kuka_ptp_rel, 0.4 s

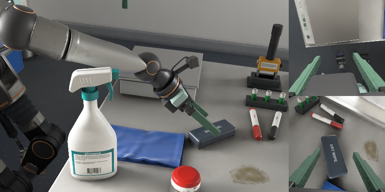R joints 75 9 -105 38 -108 24 21, 729 -102 59, 69 21 -69, 39 -91 12, 80. L joints 96 37 -82 97 -83 102 -119, 447 157 268, 0 0 -100, 0 -100 0, 80. Torso joints 329. Camera 725 -877 611, -18 83 -54, 97 23 3

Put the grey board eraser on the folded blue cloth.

R: PTP_REL {A1 -6.23, A2 -3.64, A3 9.47, A4 -12.43, A5 17.67, A6 -1.87, A7 -32.38}
L: PTP_REL {A1 0.00, A2 -0.05, A3 -0.01, A4 0.00, A5 -0.01, A6 0.00, A7 0.04}
